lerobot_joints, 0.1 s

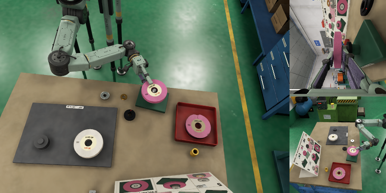R joints -5 92 -99 130 -4 -95 8, 541 500 97, 77 64 0, 0 0 -100, 20. Torso joints 578. Camera 1104 543 951, -49 -5 -87, -22 97 7
{"j1.pos": -5.3, "j2.pos": 91.7, "j3.pos": -99.0, "j4.pos": 129.9, "j5.pos": -3.5, "j6.pos": -95.5, "j7.pos": 8.0, "grip.pos": 17, "t1.pos": 578.1}

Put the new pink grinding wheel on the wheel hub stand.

{"j1.pos": -5.4, "j2.pos": 91.6, "j3.pos": -99.5, "j4.pos": 129.9, "j5.pos": -4.4, "j6.pos": -95.6, "j7.pos": 8.2, "grip.pos": 0, "t1.pos": 578.3}
